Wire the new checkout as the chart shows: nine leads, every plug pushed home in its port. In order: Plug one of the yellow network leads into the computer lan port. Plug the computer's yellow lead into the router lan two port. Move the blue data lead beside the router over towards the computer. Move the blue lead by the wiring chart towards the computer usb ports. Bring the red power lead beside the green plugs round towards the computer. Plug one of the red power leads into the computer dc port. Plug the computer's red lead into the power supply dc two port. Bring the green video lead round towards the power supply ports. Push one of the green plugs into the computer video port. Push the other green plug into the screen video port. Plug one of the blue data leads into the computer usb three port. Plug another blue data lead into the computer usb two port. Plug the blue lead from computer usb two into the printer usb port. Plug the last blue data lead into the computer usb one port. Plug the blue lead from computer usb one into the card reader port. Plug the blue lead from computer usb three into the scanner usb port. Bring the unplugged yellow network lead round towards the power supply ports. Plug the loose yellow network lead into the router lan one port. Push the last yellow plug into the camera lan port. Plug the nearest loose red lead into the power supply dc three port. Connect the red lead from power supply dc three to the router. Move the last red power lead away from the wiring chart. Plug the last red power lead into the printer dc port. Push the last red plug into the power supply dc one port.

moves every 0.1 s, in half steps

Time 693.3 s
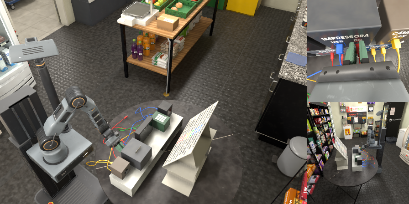C545 R454839483568551448448483416012e397733496

R511500492
hold
hold
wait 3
R505498497
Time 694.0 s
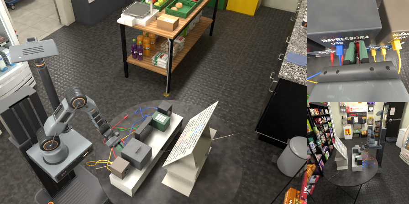C545 R454839482568551447448483416012e397733496

R502498498
R500498498
R498498500498500498500
R496498499
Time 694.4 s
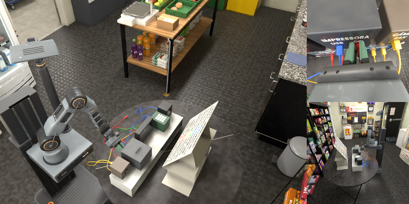C545 R454839482568550447448483416012e397733496

R494498501
hold
R491498503
hold
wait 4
